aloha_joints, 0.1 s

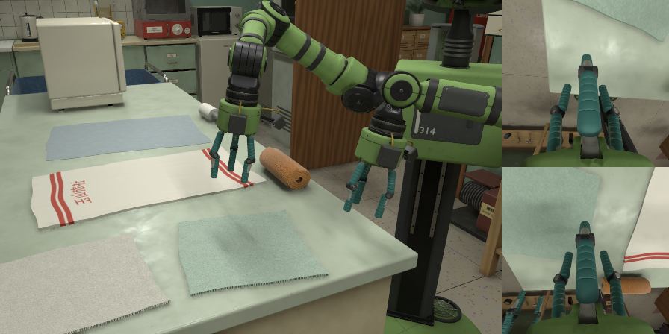R joints -25 129 19 94 115 -74 29, 474 -420 117, 10 -13 -99, -20 -97 11, 58. L joints 98 -5 -83 79 -92 86 -106, 453 -153 79, 16 -18 -97, -19 -97 15, 57. Torso joints 582. Camera 1226 -96 466, -87 -32 -38, -35 94 0
[1.705, -0.083, -1.457, 1.385, -1.599, 1.503, -1.842, 0.56, -0.444, 2.254, 0.336, 1.644, 2.015, -1.292, 0.505, 0.56, 0.582]

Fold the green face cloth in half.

[1.691, -0.185, -1.457, 1.236, -1.685, 1.366, -1.988, 0.49, -0.671, 2.380, 0.401, 1.411, 2.003, -1.181, 0.551, 0.49, 0.582]
